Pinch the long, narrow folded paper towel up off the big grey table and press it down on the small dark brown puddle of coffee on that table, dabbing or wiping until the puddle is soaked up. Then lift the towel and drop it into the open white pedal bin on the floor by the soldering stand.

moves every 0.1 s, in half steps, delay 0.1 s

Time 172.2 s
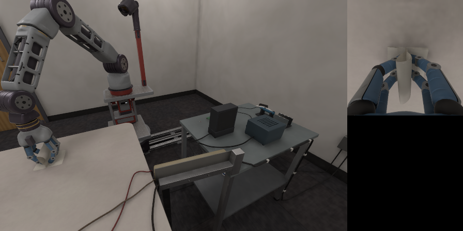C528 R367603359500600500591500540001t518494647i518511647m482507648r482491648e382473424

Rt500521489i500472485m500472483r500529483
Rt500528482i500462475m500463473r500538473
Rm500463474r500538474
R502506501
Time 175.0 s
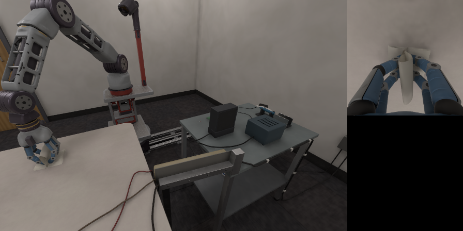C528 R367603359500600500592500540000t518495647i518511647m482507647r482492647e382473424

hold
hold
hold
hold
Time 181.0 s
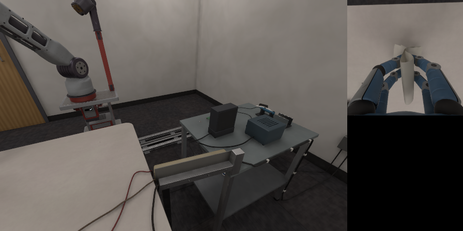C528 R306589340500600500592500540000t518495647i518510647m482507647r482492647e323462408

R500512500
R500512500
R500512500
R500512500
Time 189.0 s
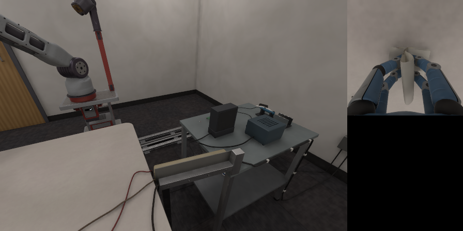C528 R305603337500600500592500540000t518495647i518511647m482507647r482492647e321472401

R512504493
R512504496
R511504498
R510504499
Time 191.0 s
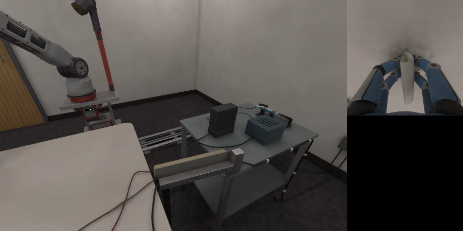C528 R307603343500600500592500540000t518495647i518511647m482507647r482492647e322468403

R488504504
R490504501
R492504497
R493504493
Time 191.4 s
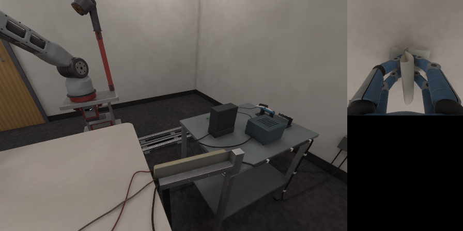C528 R306603344500600500592500540000t518495647i518511647m482507647r482492647e321468403

R495502489
R497504486
R502504487
R504502491
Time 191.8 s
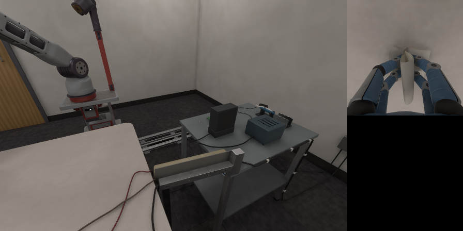C528 R305603341500600500592500540000t518495647i518511647m482507647r482492647e321470402

R506504492
R506504494
R507504497
hold
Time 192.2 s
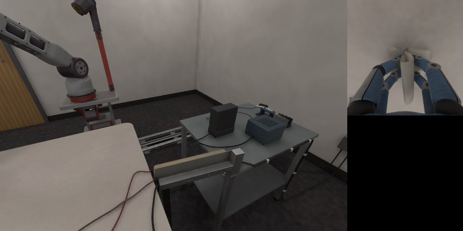C528 R306603340500600500592500540000t518495647i518510647m482507647r482492647e322470402

R503504499
hold
hold
hold
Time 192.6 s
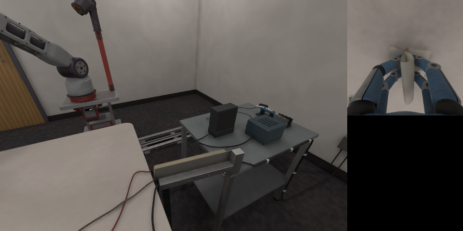C528 R306603340500600500592500540000t518495647i518510647m482507647r482492647e322470402

hold
R500496500
R502490501
R500478500
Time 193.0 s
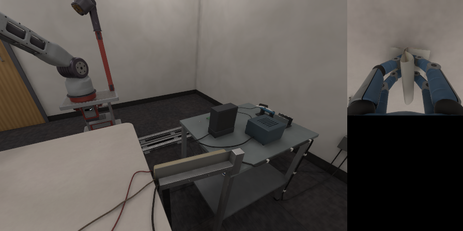C528 R306602340500600500592500540000t518495647i518510647m482507647r482492647e322469402

R500468500
R500458500
R502452501
R500446500
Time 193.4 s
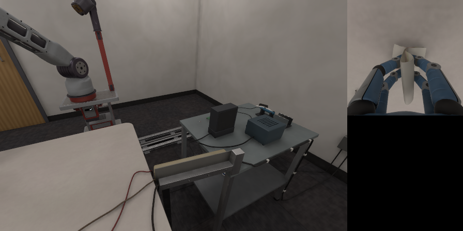C528 R307594340500600500592500540000t518495647i518510647m482507647r482492647e323465406

R501442498
R499442497
R500444500
R499446502
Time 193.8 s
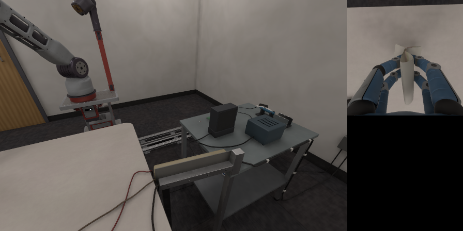C528 R306581340500600500592500540000t518495647i518510647m482507647r482492647e324459411

R500450500
R500454500
R500462500
R500472500
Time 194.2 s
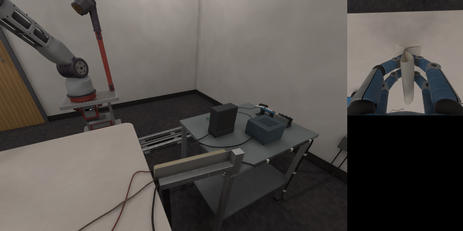C528 R307572340500600500592500540000t518495647i518510647m482507647r482492647e325455416

R500484500
R500492500
hold
hold
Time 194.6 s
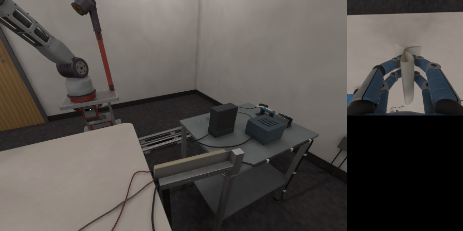C528 R306569340500600500592500540000t518495647i518510647m482507647r482492647e326454417

R500506500
R498512499
R498520499
R497528498
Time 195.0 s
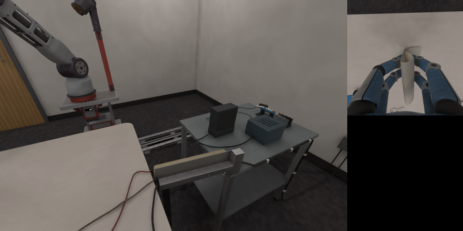C528 R306572340500600500592500540000t518495647i518510647m482507647r482492647e325455416

R497538498
R494544498
R494548498
R494552498
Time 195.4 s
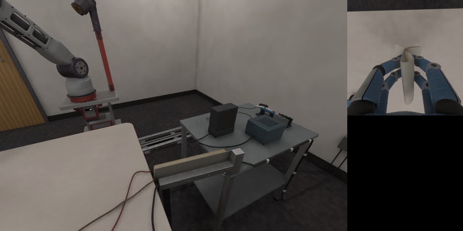C528 R305581340500600500592500540000t518495647i518510647m482507647r482492647e324459411

R492554497
R492554497
R495550497
R497544498
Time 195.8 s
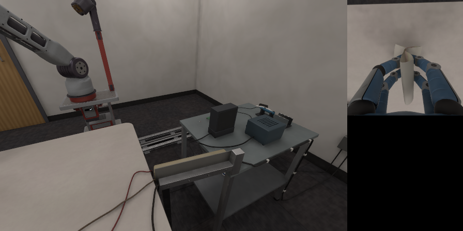C528 R304592339500600500592500540000t518495647i518510647m482507647r482492647e322465406

R496540499
R496534499
R497524498
R498516499
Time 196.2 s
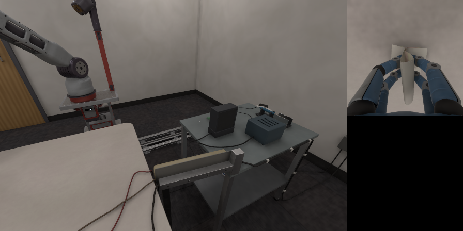C528 R303599339500600500592500540000t518495647i518510647m482507647r482492647e320469403

R498510499
R500510500
R500508500
R502510501
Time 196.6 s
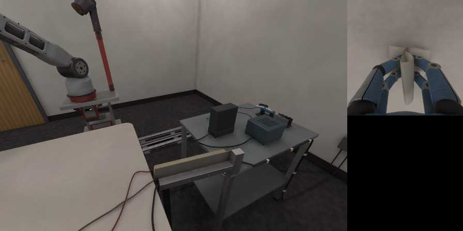C528 R303601339500600500592500540000t518495647i518510647m482507647r482492647e320470402

R500508500
R500506500
hold
hold
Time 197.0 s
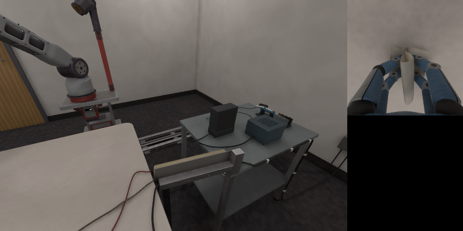C528 R303602339500600500592500540000t518495647i518510647m482507647r482492647e320471401

hold
hold
R500502500
R500504500
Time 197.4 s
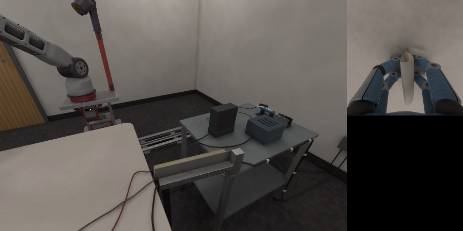C528 R303602339500600500592500540000t518495647i518510647m482507647r482492647e320471401

R500506500
R500506500
hold
hold
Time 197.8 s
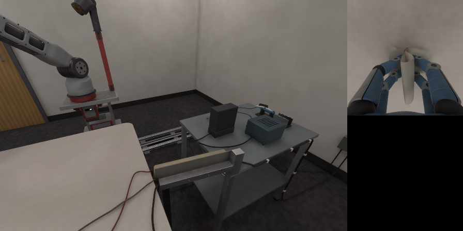C528 R303603339500600500592500540000t518495647i518511647m482507647r482492647e320471401

hold
hold
hold
R500504500
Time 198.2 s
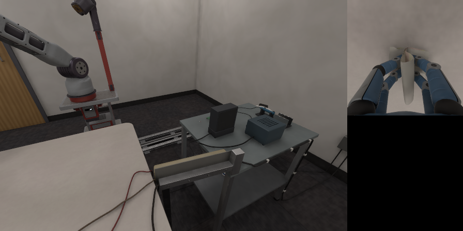C528 R303603339500600500592500540000t518495647i518511647m482507647r482492647e320471401

hold
hold
R500506500
hold
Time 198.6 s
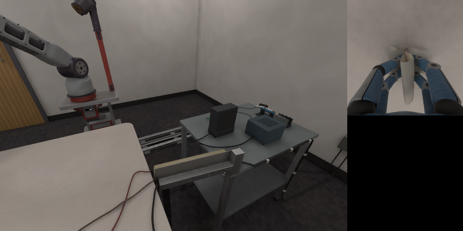C528 R303603339500600500592500540000t518495647i518511647m482507647r482492647e320471401

hold
R501504498
R504504493
R506504487
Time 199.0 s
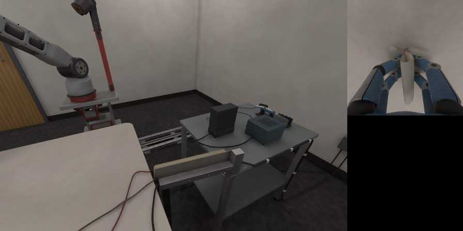C528 R303603338500600500592500540000t518495647i518510647m482507647r482492647e320471401

R503506488
R501506488
R498506492
R496504492
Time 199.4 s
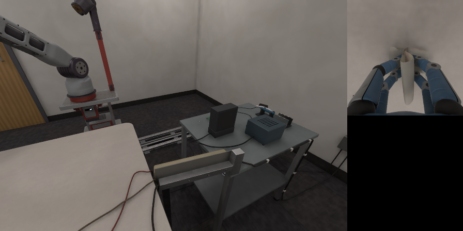C528 R304603336500600500592500540000t518495647i518511647m482507647r482492647e320473400

R492506494
R491506496
R491506499
R490506501
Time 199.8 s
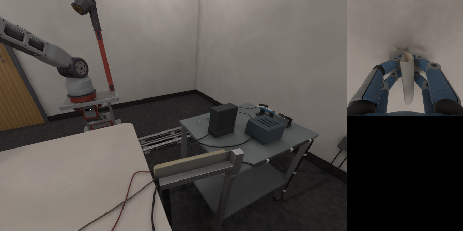C528 R302603335500600500592500540000t518495647i518511647m482507647r482492647e320473400

R489504505
R490506508
R492506509
R494504508
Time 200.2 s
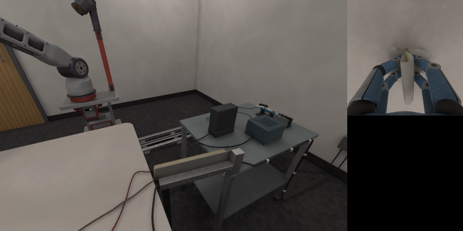C528 R300603336500600500592500540000t518495647i518511647m482507647r482492647e318473400

R496506509
R498506511
R501506513
R504506512
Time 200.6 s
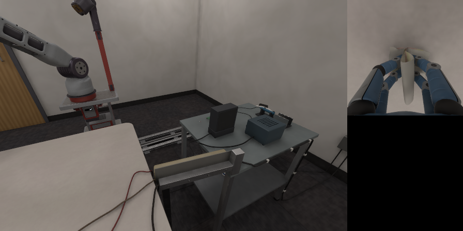C528 R300603338500600500592500540000t518495647i518511647m482507647r482492647e318472401

R505506511
R506506509
R510506507
R511506505
